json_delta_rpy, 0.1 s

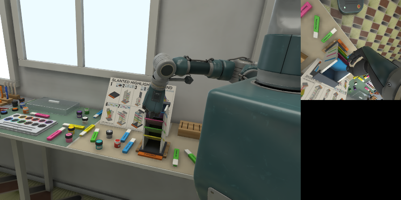R 507 -245 243, 62 -51 -60, -33 52 -79, 10, tips 15 35 124, 24 61 126, 6 61 125, -10 40 66, -22 39 60. Base. Camera 0 348 542, 64 -70 -32, -72 -69 8

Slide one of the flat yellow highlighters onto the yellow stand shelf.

{"arm": {"position": {"x": -6.0, "y": 10.4, "z": 7.8}, "grip": 0.03, "thumb": {"thumb_x": 0.0, "thumb_y": 1.2, "thumb_z": -0.1}, "index": {"index_x": 0.1, "index_y": -1.6, "index_z": 0.0}}}
